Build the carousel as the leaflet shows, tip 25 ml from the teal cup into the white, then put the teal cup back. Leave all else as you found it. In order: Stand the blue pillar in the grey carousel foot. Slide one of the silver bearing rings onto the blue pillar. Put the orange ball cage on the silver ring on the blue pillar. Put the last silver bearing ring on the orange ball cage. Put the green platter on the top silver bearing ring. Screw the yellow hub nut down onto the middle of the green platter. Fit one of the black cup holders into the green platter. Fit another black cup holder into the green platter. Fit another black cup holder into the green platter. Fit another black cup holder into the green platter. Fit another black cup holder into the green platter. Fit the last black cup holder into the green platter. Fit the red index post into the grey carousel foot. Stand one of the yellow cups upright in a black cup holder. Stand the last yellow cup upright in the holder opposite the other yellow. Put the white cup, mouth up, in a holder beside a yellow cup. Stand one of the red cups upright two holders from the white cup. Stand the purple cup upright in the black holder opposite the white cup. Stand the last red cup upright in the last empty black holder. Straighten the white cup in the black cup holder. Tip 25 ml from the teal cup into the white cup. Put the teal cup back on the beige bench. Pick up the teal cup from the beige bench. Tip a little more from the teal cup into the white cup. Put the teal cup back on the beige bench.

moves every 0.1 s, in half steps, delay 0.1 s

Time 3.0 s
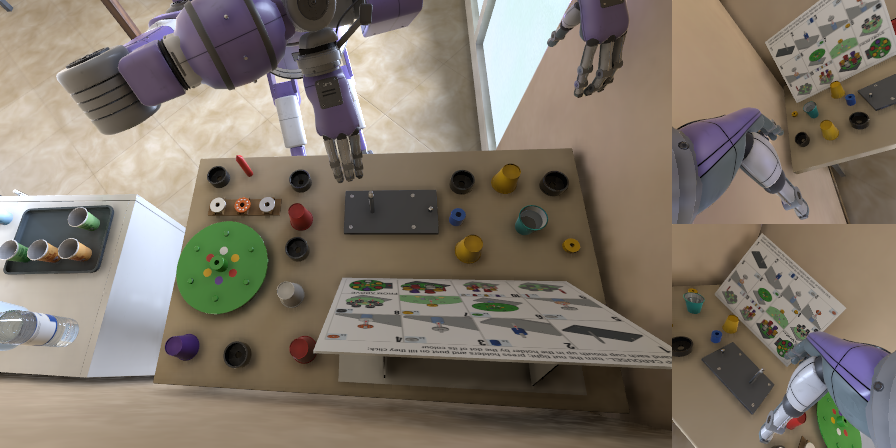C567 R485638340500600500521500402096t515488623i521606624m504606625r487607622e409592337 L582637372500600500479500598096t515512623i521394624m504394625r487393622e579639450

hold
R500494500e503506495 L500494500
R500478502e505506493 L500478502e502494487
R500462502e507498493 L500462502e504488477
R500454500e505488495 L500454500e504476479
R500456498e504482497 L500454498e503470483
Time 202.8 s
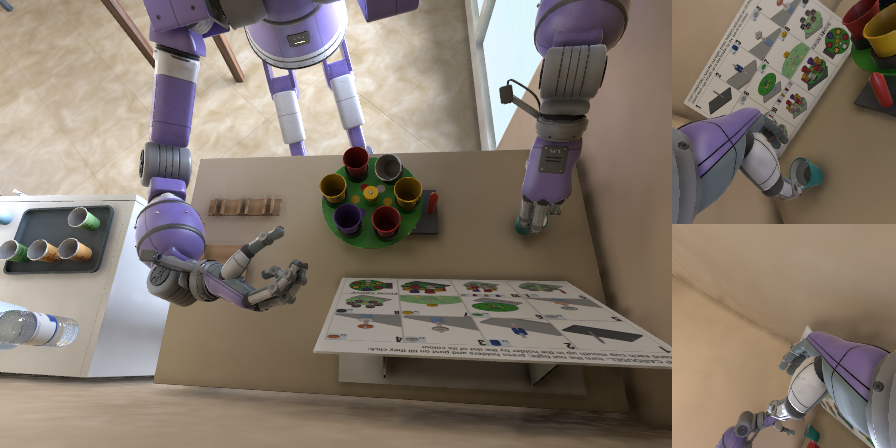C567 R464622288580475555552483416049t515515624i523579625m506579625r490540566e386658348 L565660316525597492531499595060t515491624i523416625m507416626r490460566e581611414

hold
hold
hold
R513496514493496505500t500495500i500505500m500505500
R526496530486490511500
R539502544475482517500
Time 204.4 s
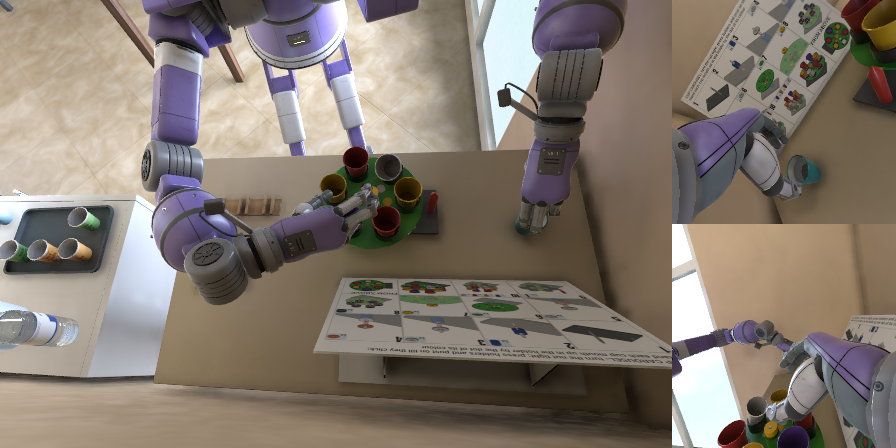C567 R486632314538558572591461483059t515510624i523584625m506584625r490540566e402641336 L565660317525597492531499595060t515491624i523416625m507416626r490460566e581611414

R540520549449472501500
R546526558453472499500
R546528560456474496500
R540524551469482496500
R529518537479488498500
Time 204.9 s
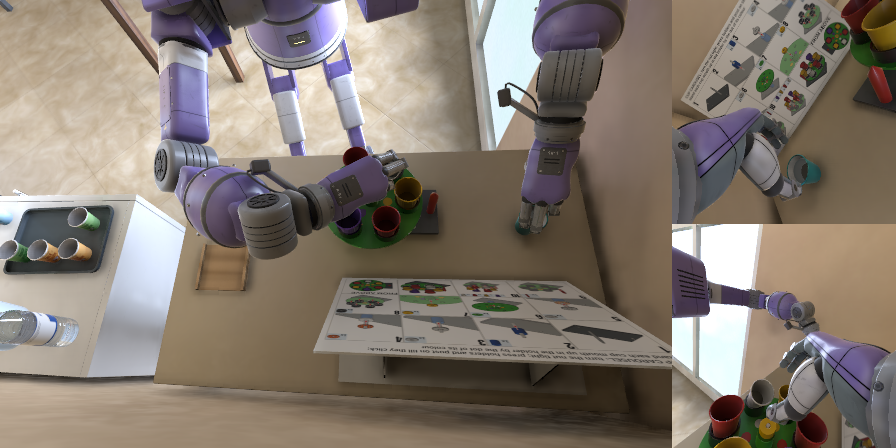C567 R496640327524584548590462523059t515510624i523584625m506584625r490540566e410639335 L565660317525597492531500595060t515491624i523416625m507416626r490460566e581611414

R514510520489494498500
R503502506
hold
hold
hold
R503508504502500500500
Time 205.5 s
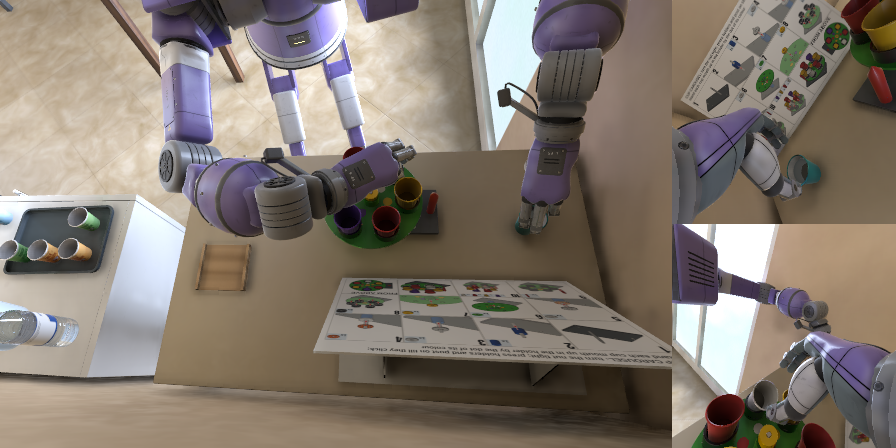C567 R499641330523587543588463529059t515510624i523584625m506584625r490540566e412640335 L565660316525597492531500595060t515491624i523416625m507416626r490460566e581611414

R506518509502498500500
R507528515
R509532517e493518507
R509536517e491518508
R509536517
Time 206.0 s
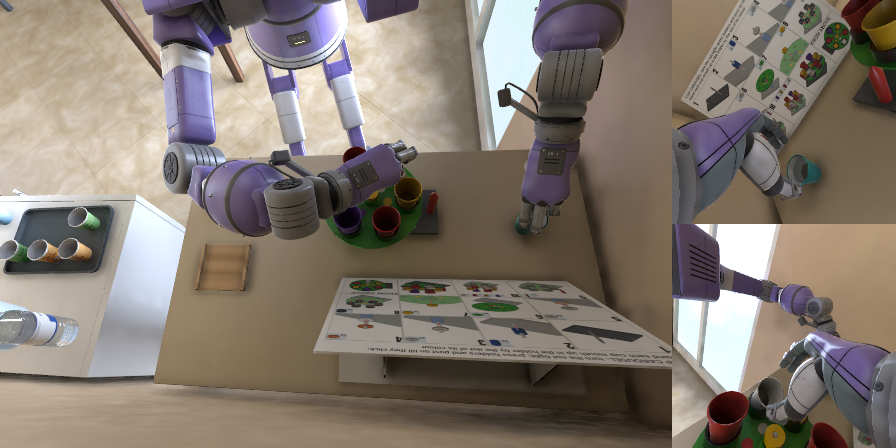C567 R501648334523587544588462529059t515510624i523584625m506584625r490540566e412645337 L565660317525597492531500595060t515491624i523416625m507416626r490460566e582611414

R507528515
R507524513
R503516507
R503510506
hold
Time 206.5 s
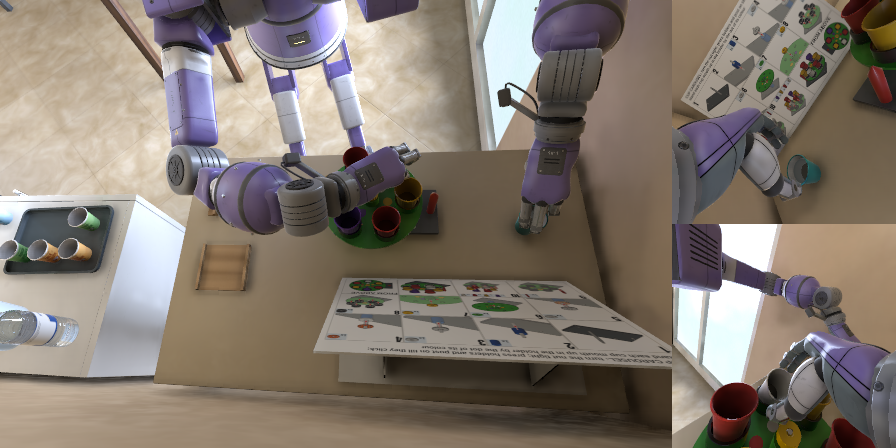C567 R502654337523587544588462529059t515510624i523584625m506584625r490540566e411648338 L565660317525597492531500595060t515491624i523416625m507416626r490460566e581611414

hold
hold
Rt500506500i500495500m500495500
R500500500500502500500
Rt500505500i500495500m500495500
Rt500504500i500495500m500495500
